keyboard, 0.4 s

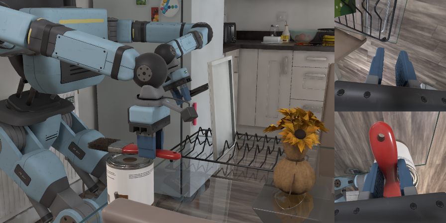R -37 294 872, 0 100 0, -42 0 -91, 26. L 56 304 1458, 38 91 -18, -82 42 39, 23. Camera 1201, 0 23 97, 100 0 0

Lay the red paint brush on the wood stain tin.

R> f9 x26
